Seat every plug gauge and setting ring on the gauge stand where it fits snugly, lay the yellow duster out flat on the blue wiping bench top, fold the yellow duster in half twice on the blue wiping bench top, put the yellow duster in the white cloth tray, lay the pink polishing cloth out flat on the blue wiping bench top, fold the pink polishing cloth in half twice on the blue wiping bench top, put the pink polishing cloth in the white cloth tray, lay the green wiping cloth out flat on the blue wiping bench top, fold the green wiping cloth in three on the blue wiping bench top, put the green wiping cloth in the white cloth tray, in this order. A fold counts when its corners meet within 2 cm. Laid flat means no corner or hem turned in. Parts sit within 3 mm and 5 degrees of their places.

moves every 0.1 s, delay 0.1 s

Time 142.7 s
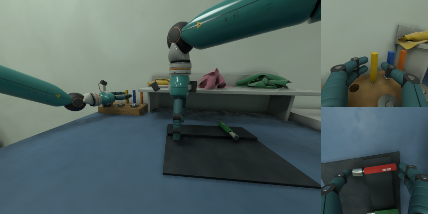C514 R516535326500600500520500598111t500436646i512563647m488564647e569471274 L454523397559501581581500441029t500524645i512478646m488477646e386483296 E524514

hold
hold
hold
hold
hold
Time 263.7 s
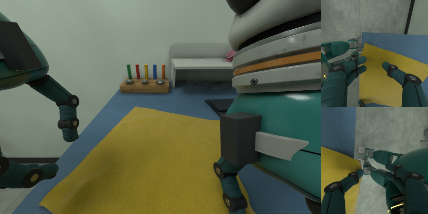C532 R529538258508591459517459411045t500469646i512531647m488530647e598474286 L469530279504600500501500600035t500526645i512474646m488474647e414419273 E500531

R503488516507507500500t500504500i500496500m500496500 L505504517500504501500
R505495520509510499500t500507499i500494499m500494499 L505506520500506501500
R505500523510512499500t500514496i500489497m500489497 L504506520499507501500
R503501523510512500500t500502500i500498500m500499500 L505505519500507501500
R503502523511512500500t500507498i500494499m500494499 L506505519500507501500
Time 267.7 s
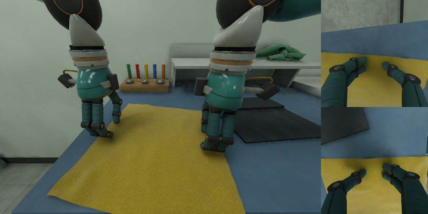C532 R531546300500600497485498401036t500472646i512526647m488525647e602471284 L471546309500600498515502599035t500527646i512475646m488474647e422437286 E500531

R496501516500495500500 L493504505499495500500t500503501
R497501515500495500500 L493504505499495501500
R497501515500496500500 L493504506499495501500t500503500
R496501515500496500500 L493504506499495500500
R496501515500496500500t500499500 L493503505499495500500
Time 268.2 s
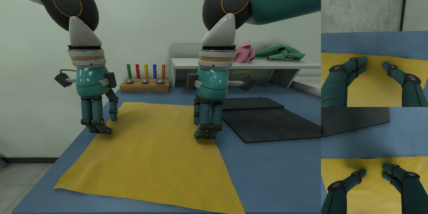C532 R529546309500600498495498400035t500473646i512526647m488525647e598472286 L468546313500600498505502600035t500527645i512475646m488474647e420438286 E500531

R497500513500496500500t500499500 L495503505499496501500
R498500510500497500500t500499500 L496503504499497501500
R498501507 L497503502499498500500
Rt500501500
hold
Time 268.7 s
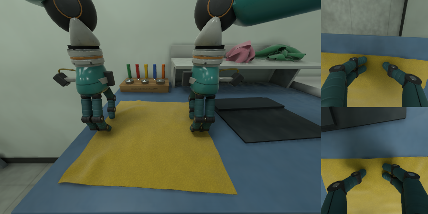C532 R528546314500600498499498400036t500473645i512526647m488525647e595472287 L467546314500600498501502600035t500527645i512475646m488474647e419438286 E500531

hold
R500496500 L499499500
R500492500 L498494500
R499486500e500489500 L499487500t500501501
R499483500 L499482499t500498500
R499481501 L499481499
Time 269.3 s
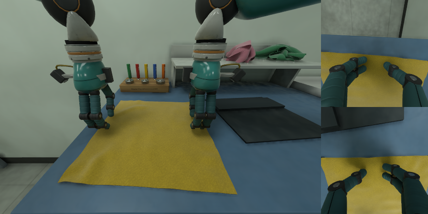C532 R528542314500600498499498400035t500474645i512526647m488525647e596468287 L466542314500600498501502600037t500529646i512475646m488474647e418435284 E500531

R499483500 L499483499t500498499
R500485501 L500486500
R501488501 L500490500
L500495500
R500499500
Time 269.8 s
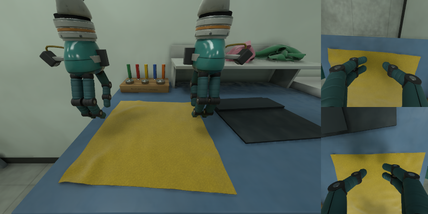C532 R528534314500600498499498400035t500474645i512526647m488525647e596465287 L466535314500600498501502600035t500527645i512475646m488474647e416432282 E500531

hold
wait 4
R501504498 L501504500
R503509495500501500500 L502509500500501500500
R506517492500502500500 L503516499500503500500e508506506
R507521490500503500500 L503521499500503500500
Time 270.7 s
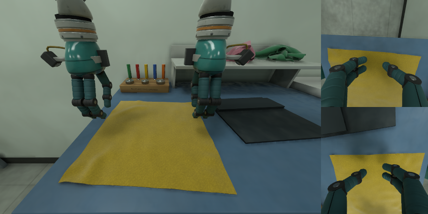C532 R528536313500600498498498400035t500474645i512526647m488525647e597465287 L466537314500600498501502600035t500527645i512475646m488474647e417433282 E500531

R506521491500503500500 L503521499500502500500
R504517495 L502518499500502500500
R502513498 L501514499
R500510499 L501510500
R499506500
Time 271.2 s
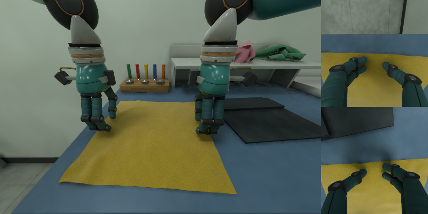C532 R531546309500600498495498400035t500474645i512526647m488525647e599471286 L468547314500600497505503600035t500527645i512475646m488474647e420438286 E500531

Li500499500
hold
hold
Rt500504500i500494500m500495500 Lt500496500i500504500m500505500
hold
Rt500504500i500494500m500495500
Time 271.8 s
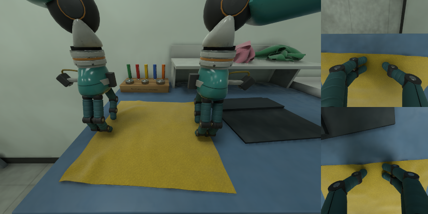C532 R531547310500600498495498400031t500475645i512523647m488523647e599471286 L468547314500600498505502600032t500525645i512476646m488476646e421438286 E500531

Rt500504501i500494500m500495500 Lt500496500i500504500m500505500
Rt500504501i500494500m500495500
Rt500504500i500494500m500495500 Lt500496500i500504500m500504500
Rt500505500i500494500m500494500 Li500504501m500504501
Rt500505500i500494500m500495500 Lt500496501m500504501
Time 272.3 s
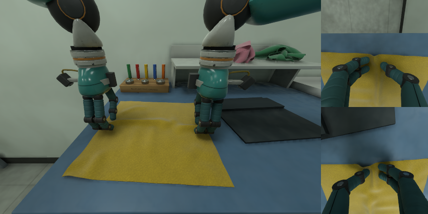C532 R531546310500600498495498400016t500482645i512514647m488515647e599471286 L468547314500600498505502600022t500521645i512482646m488482646e421438286 E500531

Rt500505500i500494500m500494500 Li500504500m500505500
Rt500505500i500494500m500494500 Lt500496500i500505500m500506500
Rt500505500i500494500m500494500 Lt500495500i500505500m500506500
Rt500504500i500494499m500494499 Lt500495500i500505500m500506500
Rt500504500i500494499m500494499 Lt500495500i500505500m500501499
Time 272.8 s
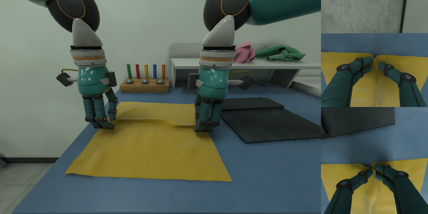C532 R531546310500600498495498400002t500489645i512507647m488508647e599471286 L468546314500600498505502600013t500517646i512487647m488487647e420438286 E500531

Rt500505500i500494500m500494500 Lt500495500i500505500
Rt500505500i500495500 L499504499t500495500i500505500
Rt500502499i500498499m500498499 Lt500495500i500505500
Rt500507497i500494497m500494497 Lt500495500i500505500
Rt500511495i500491496m500491496 Lt500495500i500505500
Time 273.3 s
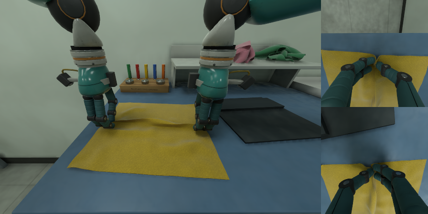C532 R531546310500600498495498400000t500490646i512504647m488505647e599471286 L468547314500600498505502600003t500511646i512495647m488487646e421438286 E500531

Lt500494500i500505500
Lt500494500
Lt500493499i500501499
Lt500495497i500504498m500502499
Lt500491496i500508497m500505499
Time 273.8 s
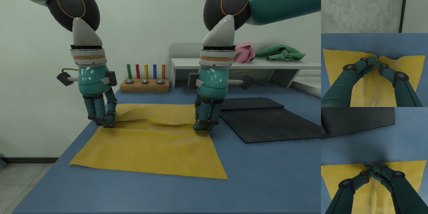C532 R531546310500600498495498400000t500491646i512503647m488504647e599471286 L468546314500600498505502600000t500508647i512495648m488487646e421438286 E500531

Lt500490495i500510496m500507498
hold
Lm500503499
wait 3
Rt500512495i500490496m500490496 Lt500488495i500511496m500503499
Rt500519491i500486493m500485493 Lt500482490i500515493m500508496
R501500500t500523488i500483491m500482491 L498502499t500478488i500519491m500511495
R501497500i500483491 L498500499m500511495
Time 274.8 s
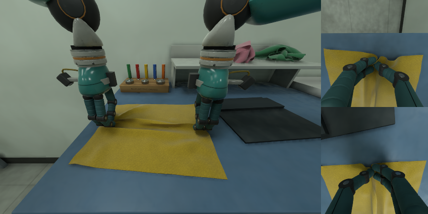C532 R531546310500600498495498400000t500491646i512502647m488503647e599471286 L468546314500600498505502600000t500507646i512496647m488492645e421438286 E500531

R501494500i500483491 L499496499t500479488
R501491500 L500492500
R501488502501500500500 L500488502501500500500
R500485504 L499486504502499500500
R500482507502500500500 L499482506502499500500
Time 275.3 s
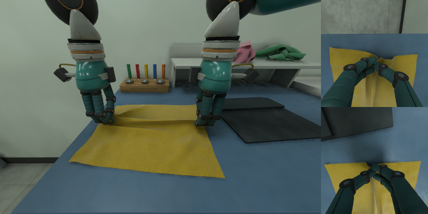C532 R531541310500600499495499400000t500493645i512501647m488503647e600468285 L468542314500600499505501600000t500506645i512497647m488494644e419435284 E500531

R499481510503499500500 L499480507502499500500
R499480511503499500500 L500478508503499500500
R500479512503499499500 L499478508503499500500
R501479512503499499500 L498478508503499500500
R501480513503499500500 L498479509503499500500
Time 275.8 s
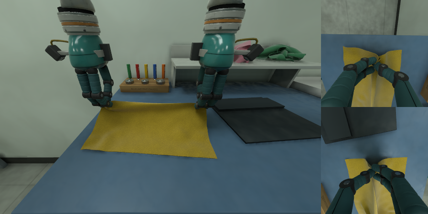C532 R531532315500600504496504400000t500493645i512501647m488503647e599463286 L468532318500600503504497600000t500506645i512497647m488494644e418430281 E500531

R501481513503499500500e499486500 L499480510504499500500
R500481513504500500500 L499481512504499500500
R500481514504500500500 L499481514503500500500
R500482516503499500500 L499482515503500500500e503492496
R499484518503499500500 L499484515503499500500
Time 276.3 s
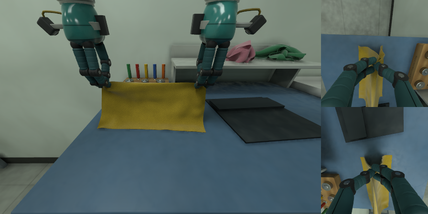C532 R531520322500599510498510401000t500493645i512501647m488503647e599456286 L467521324500600510502490599000t500506645i512497647m488494644e416425278 E500531

R499485518503500500500 L500485516503499500500
R500486518503500499500 L499487516503499500500
R500484519504499499500 L499485517504499500500
R501485519504499500500 L500484517504500500500
R502487518503500500500 L501485517503500500500
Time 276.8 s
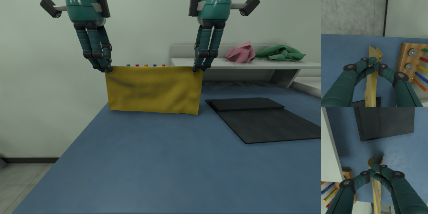C532 R531512332501599516499516401000t500493645i512501647m488503647e595453286 L467512333500599516501484599000t500506645i512497647m488494644e417423277 E500531

R502489516503500500500 L501487515502500500500
R501491514 L500490512502500500500
R501493509502500500500 L500493508502499500500
R500495505 L500496505
hold
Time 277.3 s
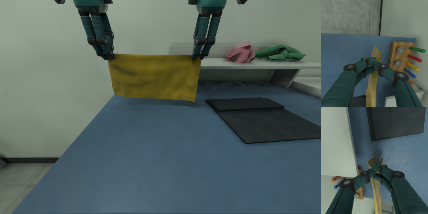C532 R531506340500598520499520402000t500493645i512502647m488503647e593451287 L467506340500598520500480598000t500506645i512497647m488494644e419423277 E500531

L500500501
hold
hold
hold
hold
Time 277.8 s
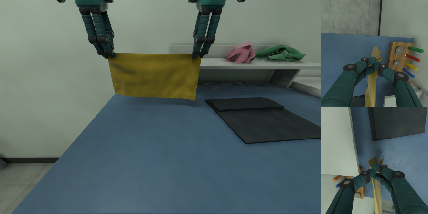C532 R531506341500598521499521402000t500493645i512502647m488503647e593451287 L467506341500598521500479598000t500506645i512497647m488494644e419423278 E500531

hold
hold
hold
hold
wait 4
R501502501 L499502501
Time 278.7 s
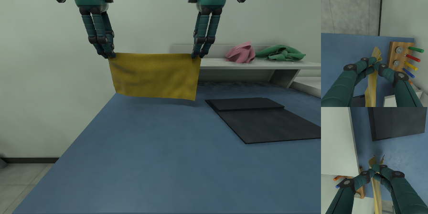C532 R531506341500598521499521402000t500493645i512502647m488503647e593451287 L467506341500598521500479598000t500506645i512497647m488494644e419423278 E500531

R501505502 L499505502501500500500
R500510503501500500500 L500509503
R500513504 L500513504501500500500
R500515503501500500500 L499515503501500500500
R500514500502500500500 L499515500502500500500
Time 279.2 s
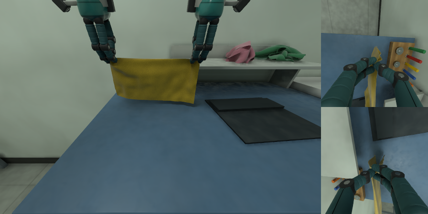C532 R531511342500598522499522402000t500493645i512502647m488503647e593453287 L467511342500598522500478598000t500506645i512497647m488494644e420425279 E500531

R501512492503500500500 L499513492502500500500
R501509484503500500500 L500510483502500500500
R501507481503500500500 L500507480503500500500
R501507481502500500500 L500507480503500500500
R500509482502500500500 L500509480503500500500e499490494
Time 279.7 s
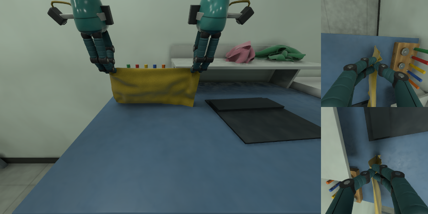C532 R531516336500596527500527404000t500493645i512502647m488503647e597455286 L467516336500596527500473596000t500506645i512497647m488494644e418424278 E500531

R500510482503500499500 L500510480503500500500
R500512481 L501511481502500500500e496499498
R499512482503500500500 L501510482502500500500e492505499
R498516481503500500500 L499515481502500500500
R498517481503500500500 L499517482503500500500
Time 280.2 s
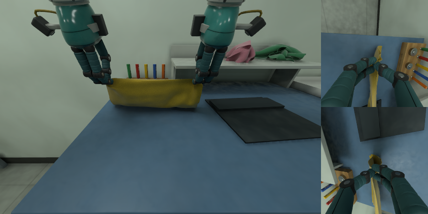C532 R531521326500595532500532405000t500493645i512502647m488503647e601456285 L467521326500595531501469595000t500506645i512497647m488494644e416421276 E500531

R499519481502500500500 L499519481503500500500e495510504
R500517482502500500500 L500517481503500500500e491515505
R500516482502500500500 L500517482503500500500
R501516481503500500500 L500517482503500500500
R501517481503500500500e501507499 L500518482502500500500
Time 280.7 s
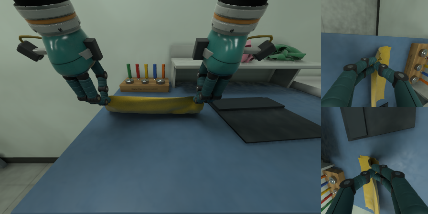C532 R527532311501593536499536407000t500493645i512502647m488503647e599463278 L464532311500593537501463593000t500506645i512497647m488494644e410428273 E500531

R501516482503500500500 L499518482502500500500
R500516482502500500500 L499517482502500500500
R500518482502500500500 L500516483502500500500
R501514485 L500513485502500500500
R501510487501501500500 L500510487502500500500
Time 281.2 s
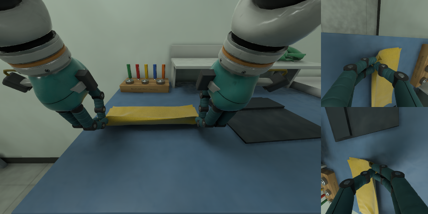C532 R531540306500591541500541409000t500493645i512502647m488503647e603468284 L467540306500591541501459591000t500506645i512497647m488494644e413435282 E500531

R500508488 L500508488e502507504
R499508489501500500500 L500507489
R500506492 L500505492501500500500
R501504495 L500504494
R500502497
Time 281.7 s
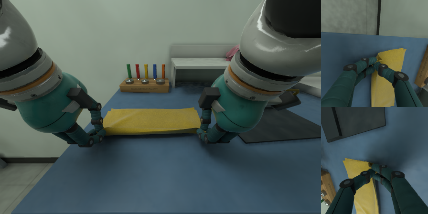C532 R531544301500591542499542409000t500493645i512502647m488503647e602472284 L467543301500590543501457590000t500506645i512497647m488494644e414439283 E500531

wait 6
Lm500509496
Rt500514491i500490493m500489493 Lt500486491i500512493m500505497
Rt500500497i500505498m500504497 Lt500501498i500497498m500495501
Rt500487500i500518500m500516499 Lt500515500i500484499m500486502
Rt500483501i500520500m500518500 Lt500518501i500481500m500485503
